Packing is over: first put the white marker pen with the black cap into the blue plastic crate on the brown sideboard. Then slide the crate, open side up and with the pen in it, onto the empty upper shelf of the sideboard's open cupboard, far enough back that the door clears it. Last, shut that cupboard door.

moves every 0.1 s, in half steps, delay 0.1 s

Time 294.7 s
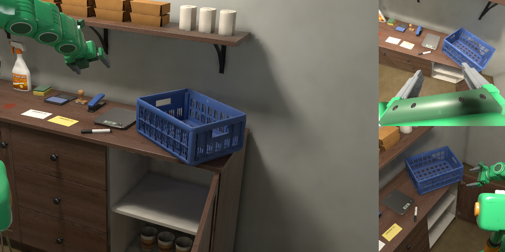C523 R429606608519563576596473498094e367543515

hold
R501506510493496493500
R503516528486492479496
R507528548476486466500
R510534557469484457500
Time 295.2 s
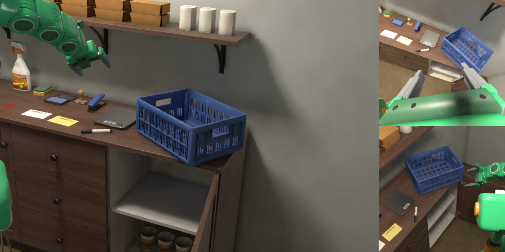C523 R430610613524567570591460507090e368540522

R509538563465482451497
R511536565465480451500
R511536565465478451497
R509536565465476451500
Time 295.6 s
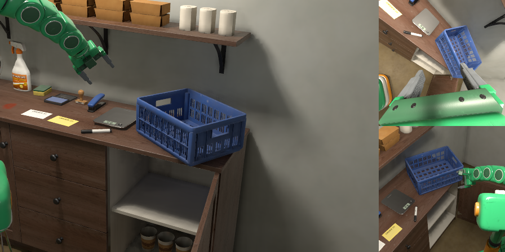C523 R432618627538573556570437534084e365535546

R509536567461474452500
R507538570457472452497
R505542570451466453500
R503542570449462455500
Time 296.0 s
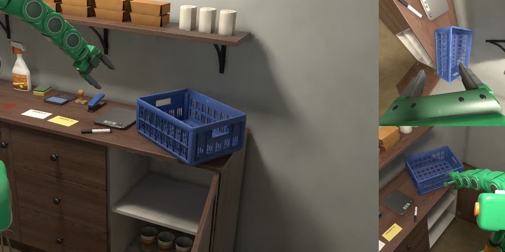C523 R433627641553574543536435567081e357537576

R499542570446460459500
R497542565444460464495
R494542559442458468500
R494544557441456472500
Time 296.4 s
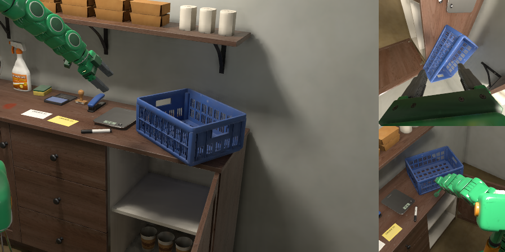C523 R433637655562573529496465594076e348546602

R492540555441456474500
R489540551441454476495e489538573
R489538547442454480500
R488540543442452482500
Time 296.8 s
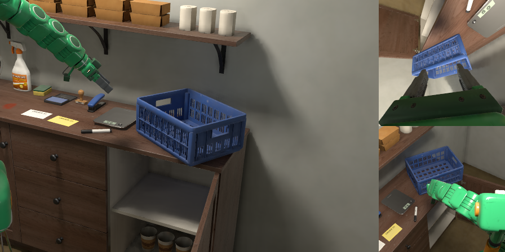C523 R431646666566573518461512591071e346554619

R486536544444450484500
R484538542442450484496
R484538538442450486500
R481536534444450488497
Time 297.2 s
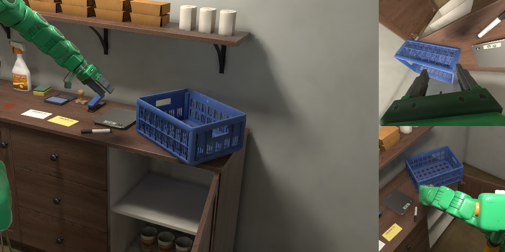C523 R428653675569571512436552557067e345560630

R479536534445448490500
R481534532443448490500
R481532532444448488500
R479534532446448487496
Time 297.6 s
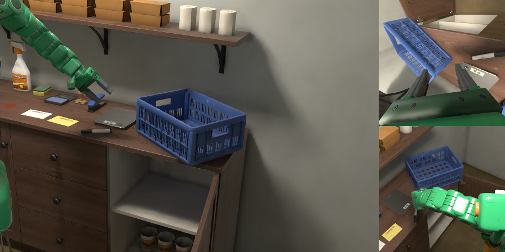C523 R424661682571570510430571503064e346565638

R477536529444448488500
R476532525444446488500
R476532523446446487500
R474534521447446489496e496522519
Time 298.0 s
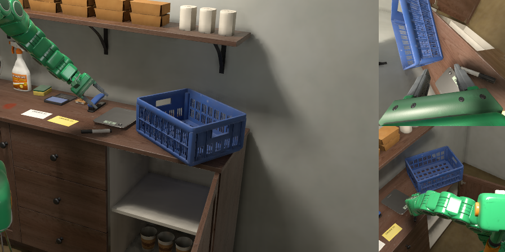C523 R419668688573567510446567448060e344571644

R474534521447444489500e498520518
R474532521447444489500
R474534523447444489500
R478542522451448489497
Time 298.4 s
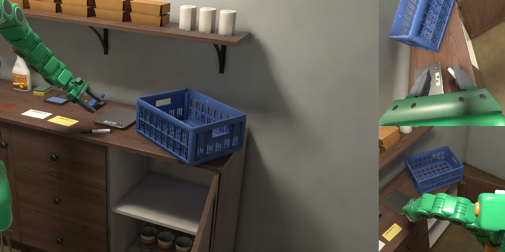C523 R413676692574566514482540410056e343576648

R486556520453452489500
R498570516457458490500
R507578511463468492500
R513572507473478495500
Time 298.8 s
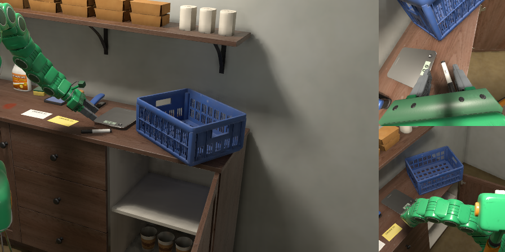C523 R412690696574566515513508401053e342588656

R513558505484486498500
R510540501492492499503
R506516499
R504502498500500500496
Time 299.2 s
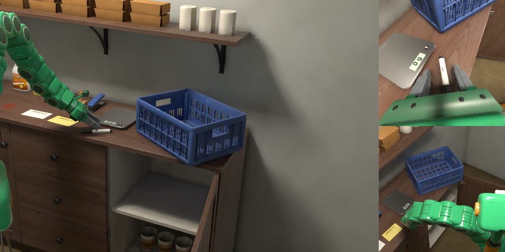C523 R414700696574566515520500402056e343596660

hold
R500500500
hold
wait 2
R500504498
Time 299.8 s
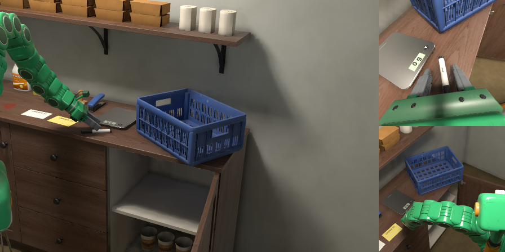C523 R414700696574566515520500402052e343596660

R500508498
R500510498
R500510500500500500492
R500512500
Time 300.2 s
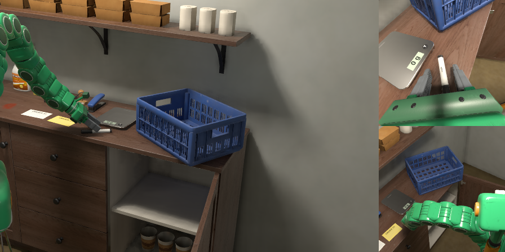C523 R414702696574566515520500402051e343598660

R500512500
R500512498
R500512498
R500512500
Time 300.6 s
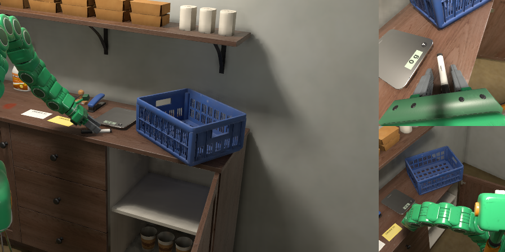C523 R414704696574566515520500402044e342600661

R500512500
R500512500
R500500500
hold
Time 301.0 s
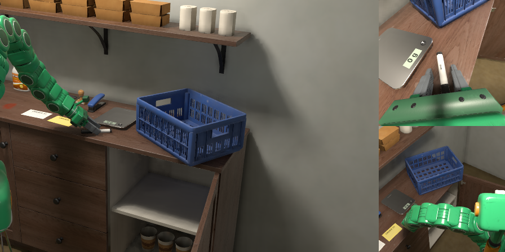C523 R414705696574566515520499402044e342601662

hold
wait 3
R500498498
R500496498500500500460
R500496500500500500460
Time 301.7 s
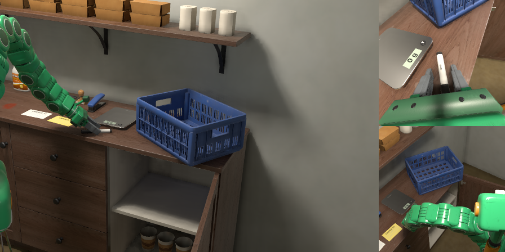C523 R414705696574566515520500402044e342601661

R500498500500500500460
R500498500500500500471
hold
hold
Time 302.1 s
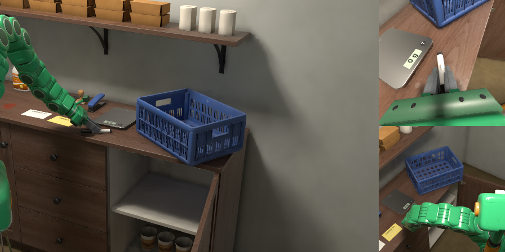C523 R414705696574566515520500402016e342600661

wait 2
R500476500
R502450498500502500500
R504422498
R506404499500504500500
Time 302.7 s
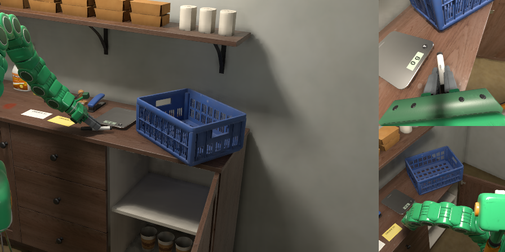C523 R414698696574566515520500402015e344592658

R512394499500506502500
R520394498
R528394497500506500500
R536398496500506500500
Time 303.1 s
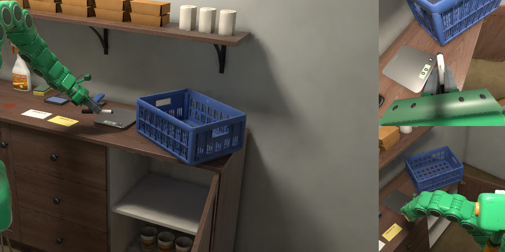C523 R417675695573567513517500401015e352573648

R542404498500506502500e554440458
R546410497500506500500e554448460
R540430498500504500500e539464472
R532452497500504500500e524478483
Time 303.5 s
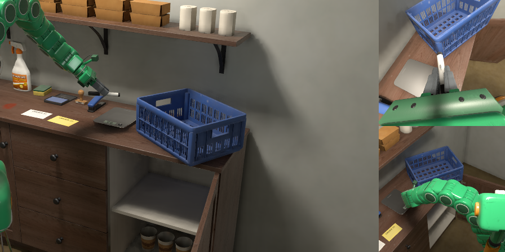C523 R426656695572569510513501401015e363562640

R518474498e511490493
R506490499
hold
hold
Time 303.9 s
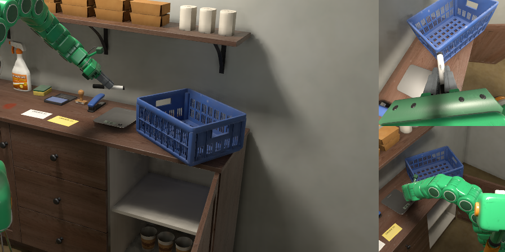C523 R429651695572569509512501401015e364561639

hold
R502498502
R510498501500502500500
R520498500500504500500
R530496499500506500500
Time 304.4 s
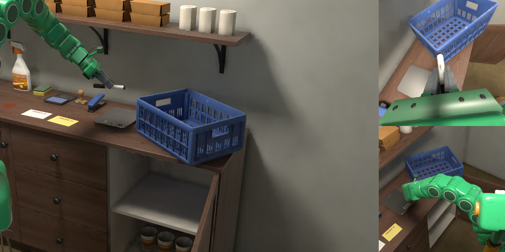C523 R430651695572569508511501401015e366561639

R542494498500506500500e521504510
R552494499500508500500e523506512
R560492498500508500500e531508513
R568490499500510500500e537508512
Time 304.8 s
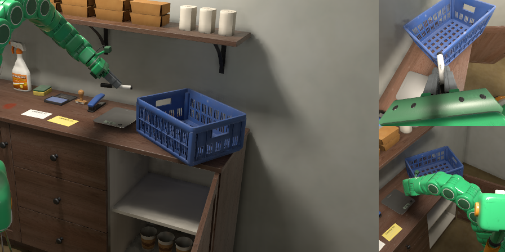C523 R440650695572569504505500400015e372562641

R576488498500510502500e542510514
R580490496500510502500e544512516
R584492495500510500500e548516515
R584496493500510500500e548520515
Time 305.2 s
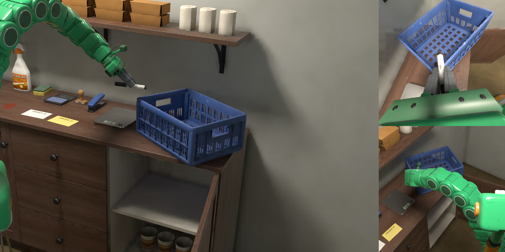C523 R457648694570571498497500400015e383565645

R586496493502510500500e550520515
R586496495502508500500e550522513
R584502495500506500500e550526513
R580502496500504500500e551526511
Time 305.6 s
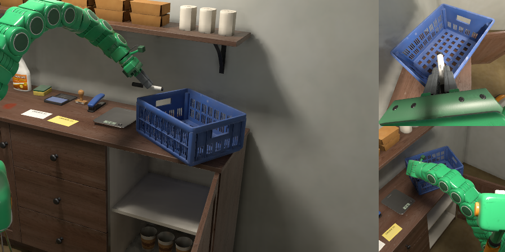C523 R475648693569572493490500401015e395570647

R582508494500504502500e550530513
R578508494e542526516
R568512495e538522514
R564510493502500500500e541520508
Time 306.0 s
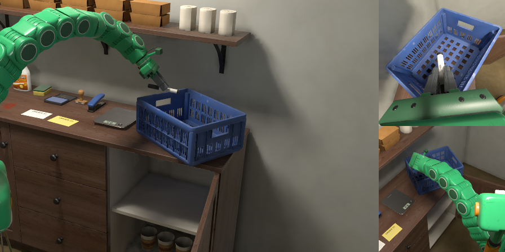C523 R491650692567573491488500401015e406578648

R558512494500500502500e543522504
R554514496500500502500e542524502
R550516497500498502500e544528495
R550518495
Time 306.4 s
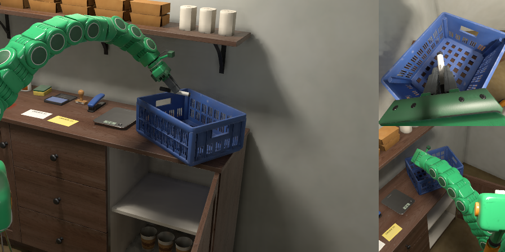C523 R502652692567574491487500401015e414582650

R550524495500496504500
R540520496
R528510499502498500500
R520506498502498500500
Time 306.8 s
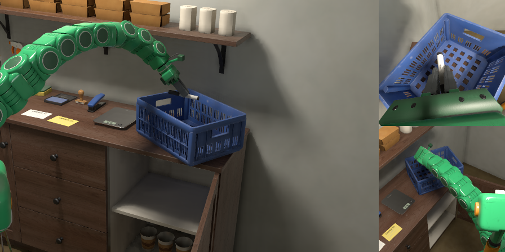C523 R511656691565575492489500401015e422588649

R514504499500498500500e515512490
R508502499
R506502499
R502498500
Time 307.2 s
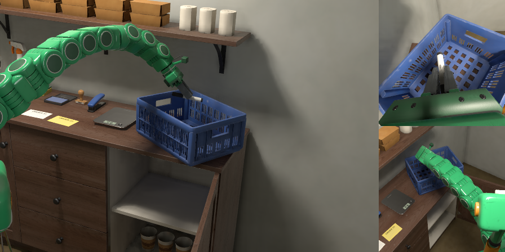C523 R514657690565575493489500401015e424590648

hold
R500498500
hold
R504506500
R510524499
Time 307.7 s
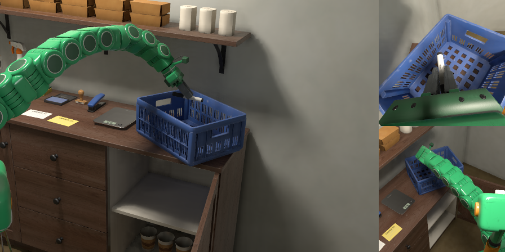C523 R514657690565575493490500401015e424590647

R520548498
R528572497500498500500
R534586497
R538590496
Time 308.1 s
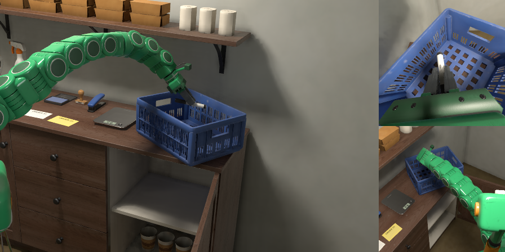C523 R519669690565576493490499401015e430600648

R536586496502498500500
R530586497
R524578498
R520570496
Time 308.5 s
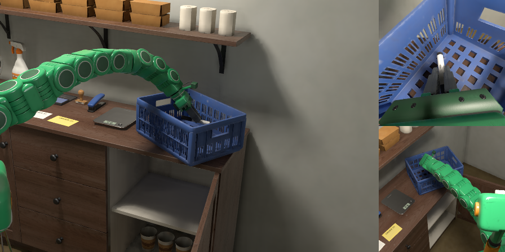C523 R526687690565576494490500400015e437614649

R516566496
R512554499
R508536501502500500520
R504518500
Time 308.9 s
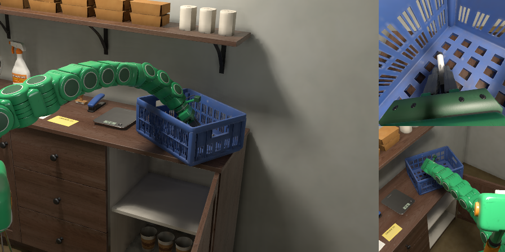C523 R529700689565576494490500400018e441624649

hold
R500500500500498498500
hold
hold
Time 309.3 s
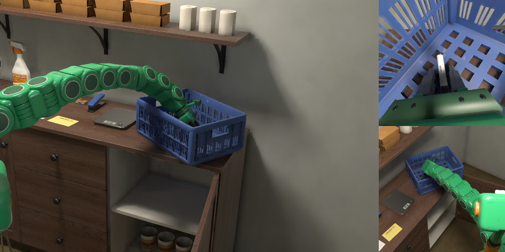C523 R530702689566575494491500400035e441624649

R492478501500502502500
R486456501500504504505
R480430500502506504500
R474414499505508506500
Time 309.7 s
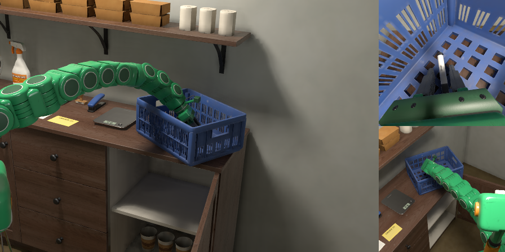C523 R528696689564576494489501401040e439617649

R465406496505512510500
R461412492505516514503
R456414486508520515500
R451422477510524519503
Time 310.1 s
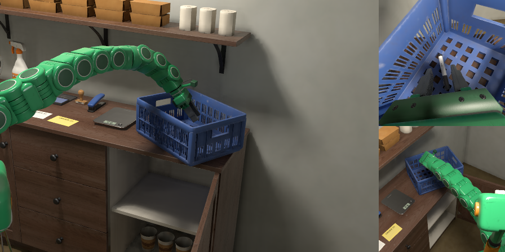C523 R520676688558581492480505402043e434601647

R449438475512526521500
R451450473512528521503
R455460472510528521500
R453468471510528521503
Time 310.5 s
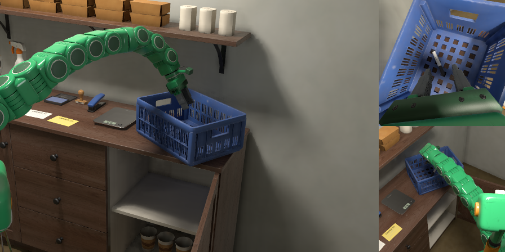C523 R510663683545589490461510408049e431588643

R455470470512528521500
R455470468512526521500
R448476467510526523500
R446488463510528523503
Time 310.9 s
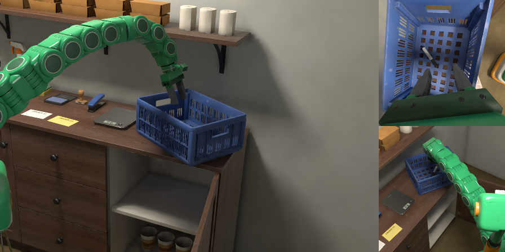C523 R500657676530595492443511419052e430578637

R442502460510526521500
R441508458510524519500
R450514461508520515500
R463514472505514512500
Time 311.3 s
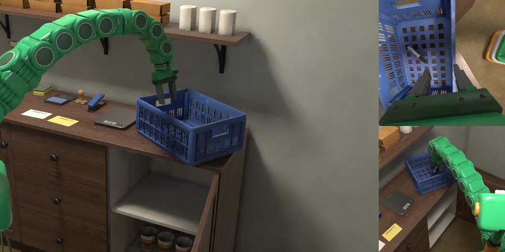C523 R488657668516599495428508431055e427570628

R478510482
R493500495500502504500
R500500500
hold
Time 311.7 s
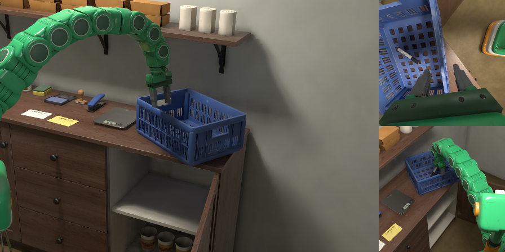C523 R484659665511599496425506435055e427569626

R500502500
R502518500
R504538500500502500500
R506556497
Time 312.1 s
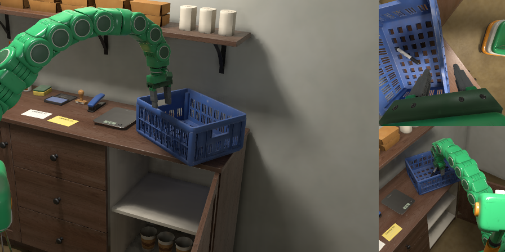C523 R485662665511599496424506435055e429572627

R508568497
R508572497
R506568495500502500500
R506556497
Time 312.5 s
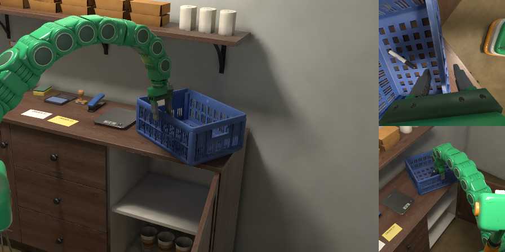C523 R486676665511599496424505435055e432580628

R506542499
R504522500
hold
hold
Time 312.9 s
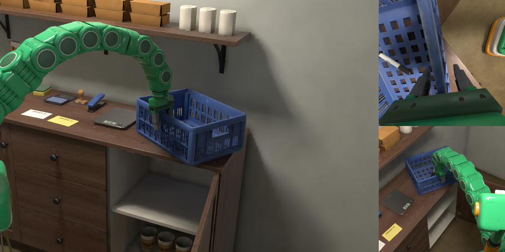C523 R487684664511599496423506436055e434583629

R500498500500500500460
R500500500500500500460
R500500500500500500460
R500498500500500500460
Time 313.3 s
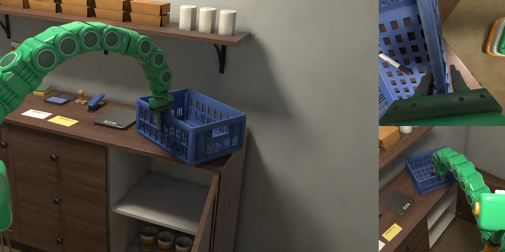C523 R487684664511599496423506436026e434583629

hold
hold
hold
hold
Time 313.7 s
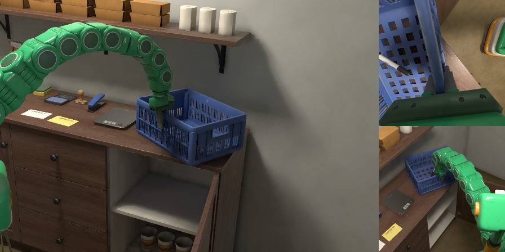C523 R487684664509599494423504436014e434584630

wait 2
R500494502505500493500
R502490502507500491500
R504482504511498489500
R504474504513500487500
R502462504511500487500
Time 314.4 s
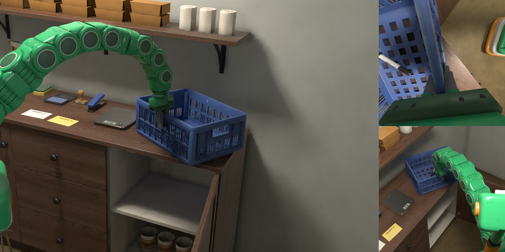C523 R487682664512599497423507436016e433581628

R502450502511500485500
R502446502
R502454502
R502472502
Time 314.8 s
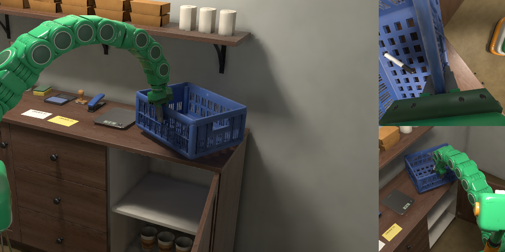C523 R487674664515599499424511437018e430575626

hold
R502492502509500491500
R502492502509500489500
hold
